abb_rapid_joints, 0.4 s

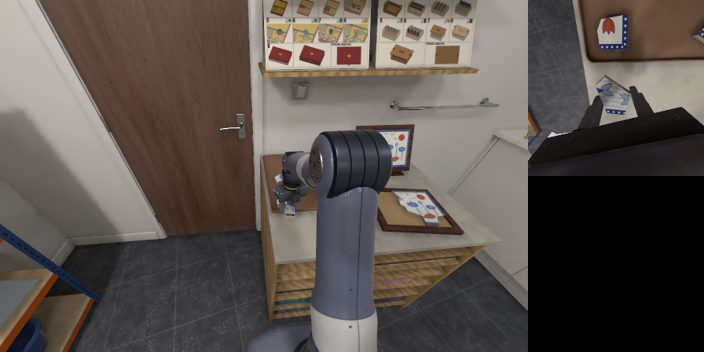R joints 0 36 83 0 60 -16, 529 -2 906, 0 0 -100, 27 -96 0, 50. Torso joints 455. Base. Camera 26 148 1491, 77 -7 -63, -9 -100 0
MoveAbsJ [0.4,36.3,83.3,-0.1,60.5,-15.9], vmax, fine, tool0;
g_MoveTo 50.1;
Set_torso [455.0];
Set_base [0.0,0.0,0.0];

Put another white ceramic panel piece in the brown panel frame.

MoveAbsJ [0.3,36.2,83.3,-0.1,60.5,-15.9], vmax, fine, tool0;
g_MoveTo 39.8;
Set_base [3.5,-107.4,0.0];
